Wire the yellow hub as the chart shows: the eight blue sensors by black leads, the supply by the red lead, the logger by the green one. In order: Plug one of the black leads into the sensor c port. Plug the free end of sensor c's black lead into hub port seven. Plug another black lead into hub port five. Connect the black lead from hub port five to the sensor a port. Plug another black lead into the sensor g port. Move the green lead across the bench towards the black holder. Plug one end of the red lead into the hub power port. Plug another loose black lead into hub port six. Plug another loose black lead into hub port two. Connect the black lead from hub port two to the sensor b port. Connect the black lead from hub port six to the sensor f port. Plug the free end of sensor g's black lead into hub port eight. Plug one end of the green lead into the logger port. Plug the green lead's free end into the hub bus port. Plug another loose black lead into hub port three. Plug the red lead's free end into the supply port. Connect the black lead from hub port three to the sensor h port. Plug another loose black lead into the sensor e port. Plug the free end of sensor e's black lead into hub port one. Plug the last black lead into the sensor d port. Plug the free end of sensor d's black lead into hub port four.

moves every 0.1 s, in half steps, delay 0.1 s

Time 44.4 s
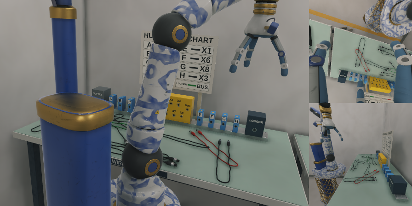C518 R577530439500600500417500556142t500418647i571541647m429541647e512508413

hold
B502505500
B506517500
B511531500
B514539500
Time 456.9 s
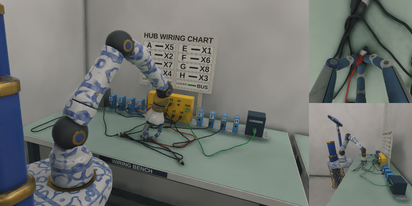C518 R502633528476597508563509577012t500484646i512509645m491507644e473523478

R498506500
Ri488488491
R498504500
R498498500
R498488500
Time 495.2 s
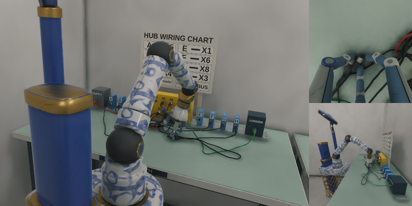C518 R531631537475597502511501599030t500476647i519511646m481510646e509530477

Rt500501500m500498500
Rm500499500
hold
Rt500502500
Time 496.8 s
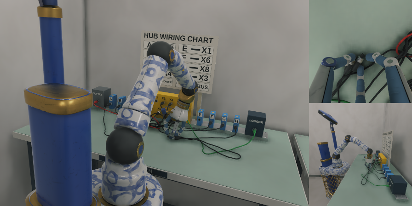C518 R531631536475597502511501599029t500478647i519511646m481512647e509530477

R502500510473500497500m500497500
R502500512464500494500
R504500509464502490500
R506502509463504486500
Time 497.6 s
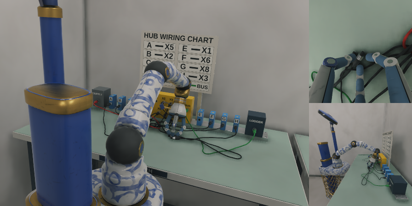C518 R533631541486590459518543589026t500479647i519511646m483509646e507554496

R519500507489502496500t500499500m498502501
R518500501498502498500
R513502496502500500500m496502501
R509500494m496503501
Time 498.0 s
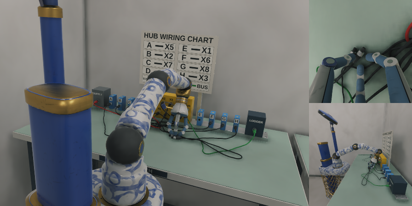C518 R536631541487589456519546587026t500478647i519511646m484509646e509559498

Rm495503502
Rm494503502
hold
R502500500502502500500m494503502
R506500499511508502500m493502502
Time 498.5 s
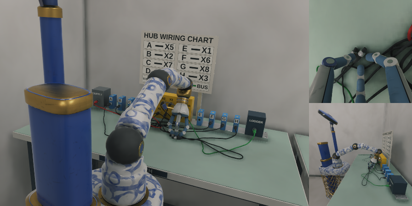C518 R537631541487589456519545587027t500478647i519511646m483510646e509558498

R510500498521514504500
R511498496527516505500m493503502
R509498496531516505500
R507498495534514506500
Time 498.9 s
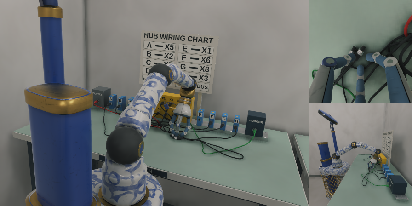C518 R539631541481594472526532591028t500478647i519511646m481511646e511547491

R503500491536510506500m494503502
R500500488535506504500
R498502486533502502500
R496502487527500501500m495501502
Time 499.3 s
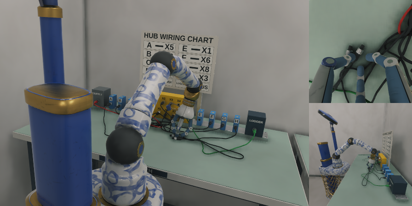C518 R539631540477597494531513594029t500478646i519511646m480512647e511537483

R496504489518500501500
R497504494511500502500m496500501
Rm497499501
hold
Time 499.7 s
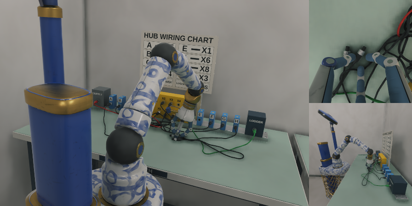C518 R539631538476597508531500595030t500478646i519511646m479513647e512531477

Rm497499501
Rm497499501
hold
Rm498498501
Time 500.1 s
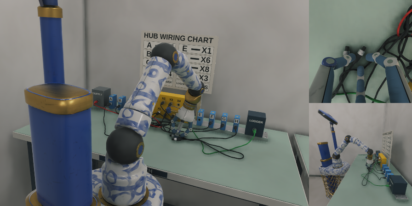C518 R539631538476597508531500595029t500478646i519511646m480512647e512531477

R499502496
R501502494
hold
R504502497
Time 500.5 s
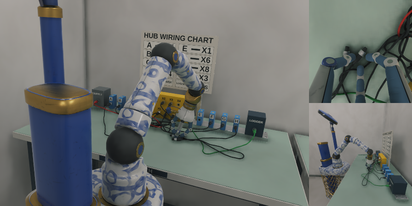C518 R539631538475597508531500595028t500478647i519511646m481511647e512531476

hold
hold
hold
R500504500496500501500t500505500i497498500m503497500
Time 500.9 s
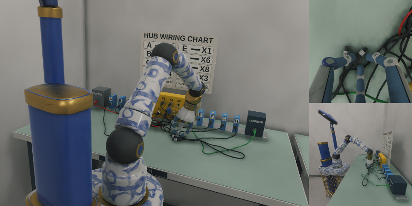C518 R539631537475597508531500595027t500478647i519511646m482510647e512531476

R502508500490500500500m504497500
R502510500488500500500t500499500i497498500m504497500
R500510500488500500500t500498500i496498501m503497501
R498510500490500502500m502498501
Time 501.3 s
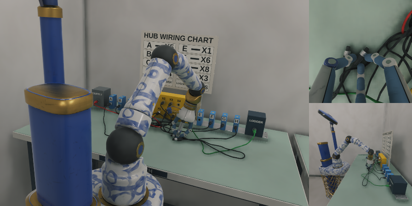C518 R539632537476597502531506595020t500480647i517510646m489508645e512533478

R498508500492500501500i496497500m501498501
Ri495496500m501498502
Ri494496500m496501502
hold
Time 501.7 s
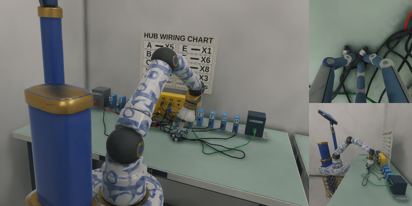C518 R540632537475597498531509595014t500478647i513508647m493505645e512535481

Ri494496499
R498508498i493495499
R498506498
R500502498i493495498
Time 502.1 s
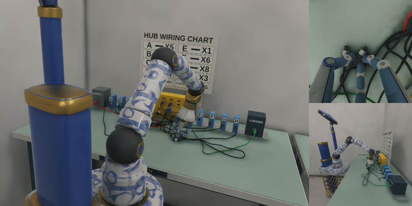C518 R539632538475597499531509595013t500478647i509507648m491505645e512535481

R500496498i492494498
R500482498e492496499
R500466500t500506498i494495496m503498499e489490496
R500454500t500509497i492495494m507495496
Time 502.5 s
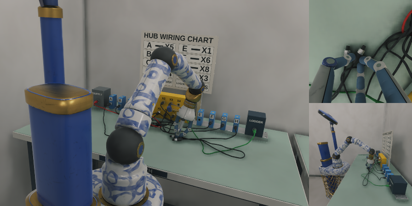C518 R539630537475597498531510595009t500478647i503502648m489507646e512534480

R500450500t500508497i492496494m509495495
R500454500t500500501i499501501m501500501
R500462500t500501502i499501502m503500501
R500478500t500502501i502503501m503499501
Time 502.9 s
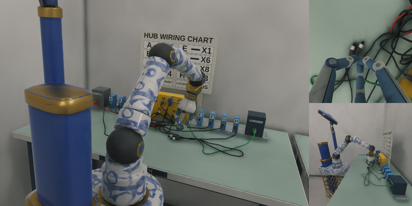C518 R539620537475597498531510595004t500484646i502499646m490505647e510531478

Rt500504501m505497500
Rt500505500m506497499
Rt500505500
Rt500501500i505505500m498501499
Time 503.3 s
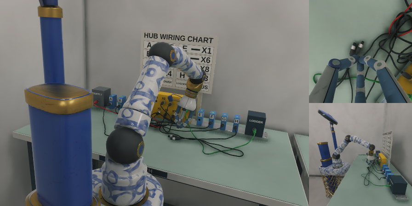C518 R539618537475597498531510595001t500489647i506502647m493504648e510531477

R505504495506500501500t500494499i509507499m492504498
R508508490512500500500t500489500i513508500m488507499
R512508488514500498500t500490500
R510508488514500498500
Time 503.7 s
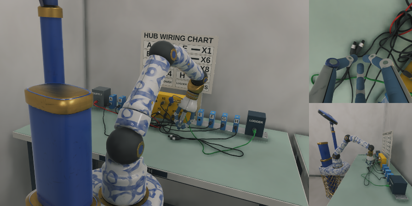C518 R540619536475597503531505595019t500481647i515508647m485508646e510529475

Ri503502500
R504502497
hold
hold
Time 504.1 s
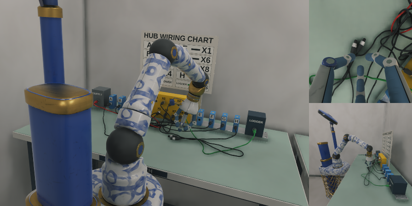C518 R541620535476597508531500595028t500478647i519511647m481511647e510527473

R489504504
R474512511500502502500
R462526515
R460536515
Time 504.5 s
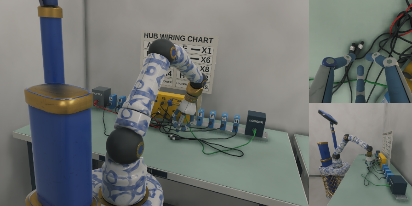C518 R538622537475597508531500595029t500478647i519511647m481511647e510527473

R470536512
R485530505
R494520499
R498514498
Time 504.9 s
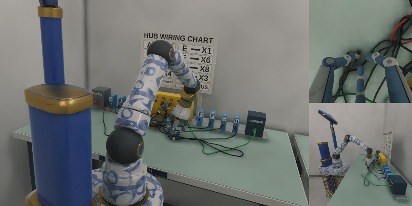C518 R533629538475596508532500595029t500478647i519511647m481511647e508529476

R500510498
R499508496
R499508494
R497508494m499499500
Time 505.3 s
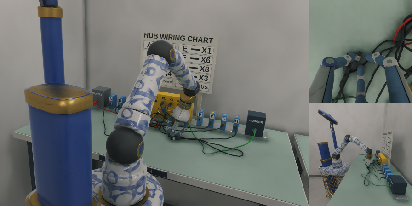C518 R533631538475597508532500595028t500478647i519511647m482512646e509529476

R497506494
hold
Rm497497501
hold
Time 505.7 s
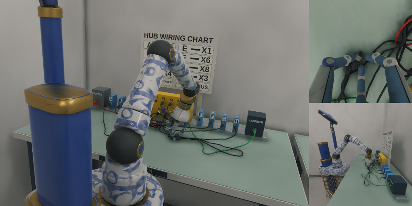C518 R533631537476597509531499595028t500478647i519511647m483513646e508529475

Rm496497502
Rm496496502
R498504498498500498500t500503500i497498500m498496501
R496506499496500487500t500505500i495497500m502496501
R492508499491500473500t500506500
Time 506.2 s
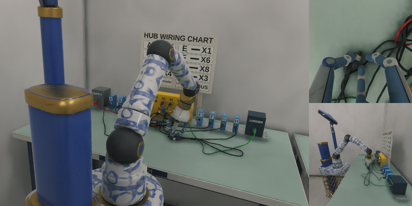C518 R533631537476597509531499595027t500478647i519511647m483512646e508529475

R490508500489500463500t500500499i495497500m502496501
R490510500491500463500t500498500i495497500m502496501
R494508499496500476500i495497500m498498500
Ri495497499
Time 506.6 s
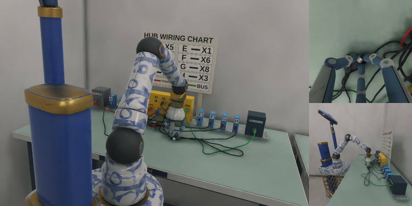C518 R532632538501600504531496595018t500481646i513507647m486511647e496526476

Rt500506498i492496496m507493496
Rt500513495i486492491m515489493
Rt500517492i481489486m520486488
R500502498498500500500t500516492
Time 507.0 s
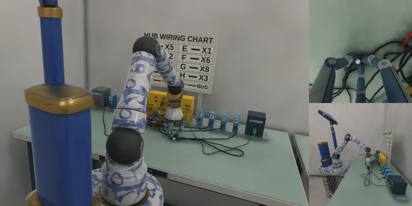C518 R532632537502600503531496595011t500482646i508507646m490507645e496526477

R500498498i484488488
R498492498m513490491
R492488501t500513494i487490491m510491494
R483488505t500511495i490492493m507493495
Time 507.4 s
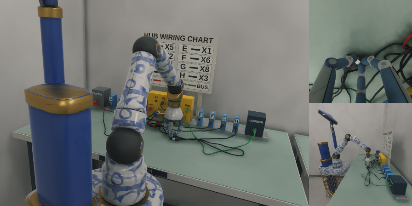C518 R532632537502600502531497595008t500483646i507506645m494506643e496526476

R469494508
R457498510
R451500511
R449502511
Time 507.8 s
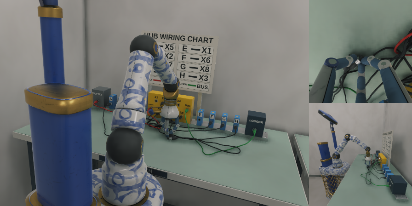C518 R526630539502600502531497595008t500483646i507507645m494506643e493525476

R459506509
R469508508
R481508506
R490504502
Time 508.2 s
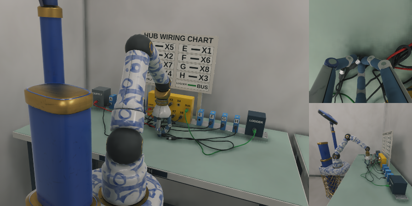C518 R516632541502600502531497595008t500483646i507507645m494506643e489525477

hold
R500500500
hold
hold
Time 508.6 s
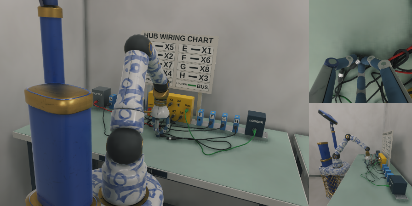C518 R516632541502600502531497595008t500483646i507507645m494506643e489525477

hold
hold
hold
Rt500509496i492493495m506495496
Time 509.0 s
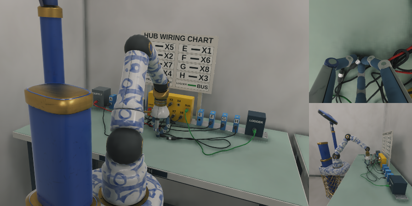C518 R516632541502600502531497595008t500483646i507507645m494506643e489525477

Rt500503499i497498499m502498499
Rt500499500i501500500m499500500
Rt500499500i501501500m499500500
Rt500498500i502501500m498501500
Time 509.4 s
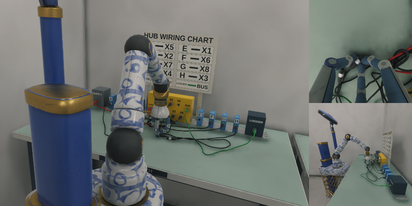C518 R516632541502600502531497595010t500481647i508507646m493507644e489525477

Rt500498500m498501500
Rt500495500i507503500m492504501
Rt500494500i510504501m490504502
Rt500496500m491503502
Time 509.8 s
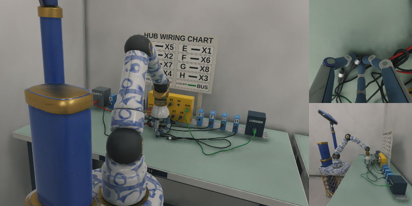C518 R516632541502600502531497595016t500478647i510508646m490509644e489525477

Rt500497500i506502501m494501502
Rt500499500i503501500
Ri502500500m498500501
R502500500500500502500
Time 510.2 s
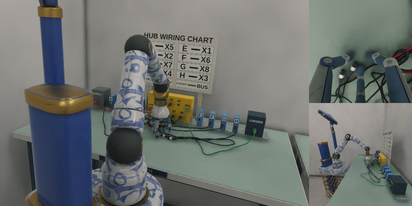C518 R516632541502600502531497595031t500474647i519512647m481511646e489525477

R508498497502504510500
R517496493506508519500
R521496490509512525500t500501500
R523496490509512525500t500502500
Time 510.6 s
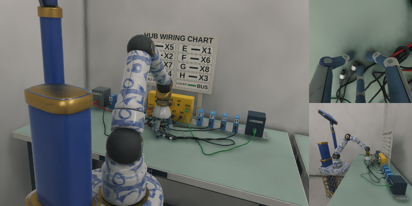C518 R517632540496600504534498594032t500474647i520512646m481511647e493525476

R521496490507510525500t500503500e535502494
R521498490506510523500t500502500
R513500494505506515500
R506502497
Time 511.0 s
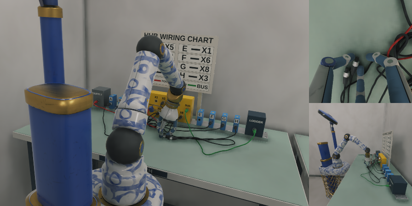C518 R521631538478597511542499591030t500477647i520512646m481511647e501525474

Rm499501500
Rm498501500
hold
hold
R500504500496492489500t500505500i496498500m502498501
